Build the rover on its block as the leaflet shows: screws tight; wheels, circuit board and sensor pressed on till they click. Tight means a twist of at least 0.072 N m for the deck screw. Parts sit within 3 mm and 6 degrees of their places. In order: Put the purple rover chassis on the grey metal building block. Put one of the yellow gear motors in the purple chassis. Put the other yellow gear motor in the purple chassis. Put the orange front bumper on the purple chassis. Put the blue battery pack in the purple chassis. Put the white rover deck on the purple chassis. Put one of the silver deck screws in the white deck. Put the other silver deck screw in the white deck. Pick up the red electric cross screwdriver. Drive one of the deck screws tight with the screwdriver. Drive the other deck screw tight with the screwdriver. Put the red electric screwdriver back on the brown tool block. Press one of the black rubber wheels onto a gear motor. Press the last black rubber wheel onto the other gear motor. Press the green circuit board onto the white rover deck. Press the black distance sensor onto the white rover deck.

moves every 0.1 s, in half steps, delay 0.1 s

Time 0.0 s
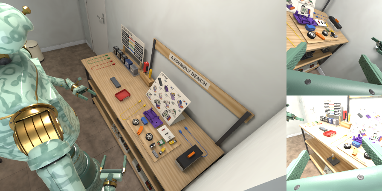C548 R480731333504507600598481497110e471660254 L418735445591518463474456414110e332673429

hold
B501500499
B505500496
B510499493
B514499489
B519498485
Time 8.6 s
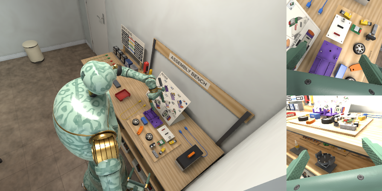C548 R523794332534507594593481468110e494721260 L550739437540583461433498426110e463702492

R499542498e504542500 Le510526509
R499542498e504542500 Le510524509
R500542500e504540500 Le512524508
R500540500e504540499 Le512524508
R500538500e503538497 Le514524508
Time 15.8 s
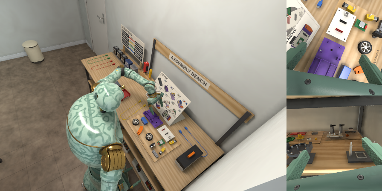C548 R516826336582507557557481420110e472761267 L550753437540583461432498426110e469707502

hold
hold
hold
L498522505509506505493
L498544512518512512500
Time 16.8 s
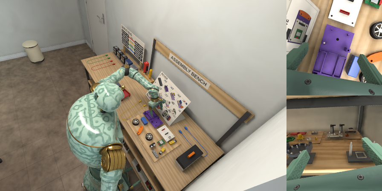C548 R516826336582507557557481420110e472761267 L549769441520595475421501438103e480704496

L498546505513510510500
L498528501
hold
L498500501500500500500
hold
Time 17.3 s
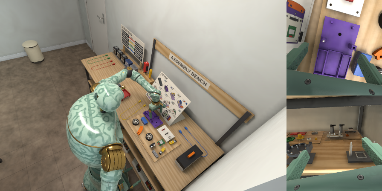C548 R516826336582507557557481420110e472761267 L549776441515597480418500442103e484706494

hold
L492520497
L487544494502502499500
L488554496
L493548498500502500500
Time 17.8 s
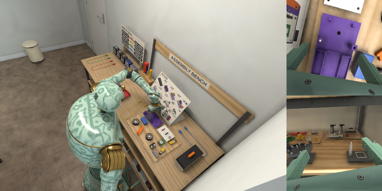C548 R516826336582507557557481420110e472761267 L547783440514597480418501443103e483709494

L496536500
L498526501
L500518500
L500516500
L500514500
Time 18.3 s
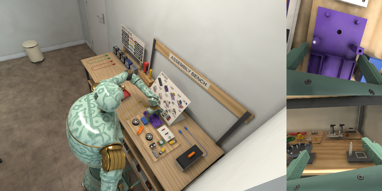C548 R516826336582507557557481420110e472761267 L547790440514597480418500443103e484713493

L498514501
L498510501
L500508500
hold
hold
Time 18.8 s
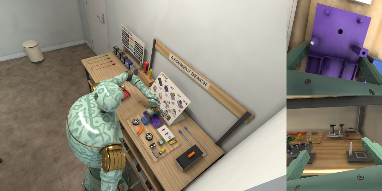C548 R516826336582507557557481420110e472761267 L547793441514597480418500443103e484715492

hold
hold
L500500500500500500481
hold
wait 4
L498480501e503482501
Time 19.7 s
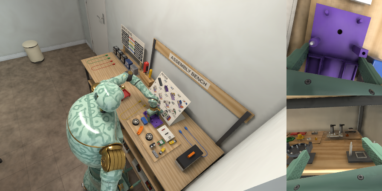C548 R516826336582507557557481420110e472761267 L547793441514597480418500443095e484715492

L499460503
L499438513502500499500
L497426531504500499500
L491436564507500495500
L485458592509498494500
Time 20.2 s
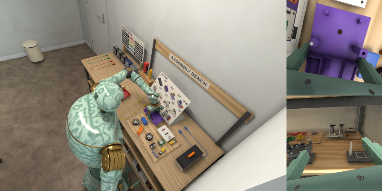C548 R516826336582507557557481420110e472761267 L546780445516597482418503443095e479705497

L473474605513496495500
L465480606517496493500
L457482603519496493500
L450486601519496495500
L442490598520496496500
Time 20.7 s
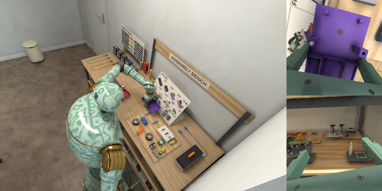C548 R516826336582507557558481420110e472761267 L538773473523597495420516442095e459701506

L437492598521496498500
L434492595521496498500
L433494591518496502500
L429496588516496502500
L427498589513498506500
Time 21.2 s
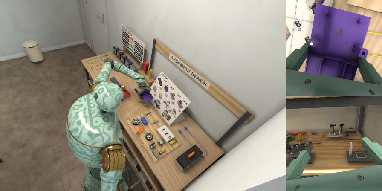C548 R516826336582507557558481420110e472761267 L521772498524596512422527443095e437701508

L424500586509498507500
L423500584505500507500
L422500580500500506500
L421500578497500508500
L420502576492500507500
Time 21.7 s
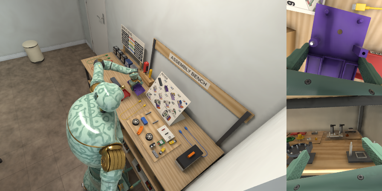C548 R516826336582507557558481420110e472761267 L501772521519597517421525444095e418703506

L421502572488502507500
L418504569483504507500
L416506565481504505500e474508489
L414508560479502502500e479510491
L409508553477502501500e486508492
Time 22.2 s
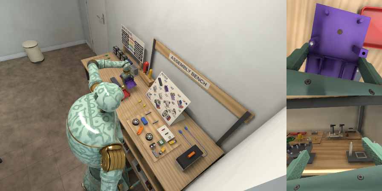C548 R516827336582507557558481420110e472761266 L479773540514599502418513443095e409705503

L404514540477504501500e486504492
L403522527478504500500e487504494
L410536518483504500500
L425546510487502501500
L453544506494500500500
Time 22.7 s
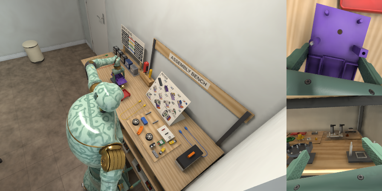C548 R516826336582507557557481420110e472761267 L455780548514597482417501444095e407706502

L477536502
L494520500
hold
hold
hold
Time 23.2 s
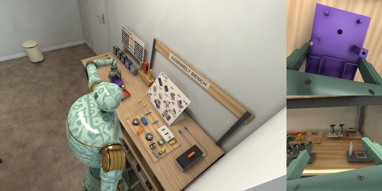C548 R516826336582507557557481420110e472761267 L450787549513597480417500444095e408706502

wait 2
L501502497
L500506496
L502506495
L502506495499500498500
L500508496
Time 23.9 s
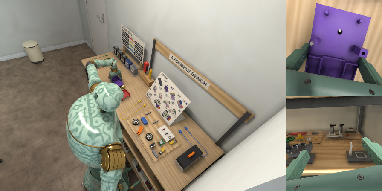C548 R516826336582507557557481420110e472761267 L451788548514597480417500444095e408706502

L499510498
L500510500
L501508502
L498508501
L500510500
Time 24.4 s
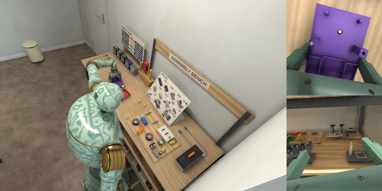C548 R516826336582507557557481420110e472761267 L450791548514597480417500444095e409706503

L500514500
L501512502
hold
hold
hold
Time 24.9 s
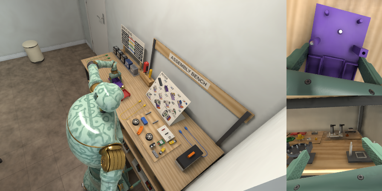C548 R516826336582507557558481420110e472761267 L450793548514597480417500444095e411706503

L500500500
L500498500500500500511
hold
hold
hold
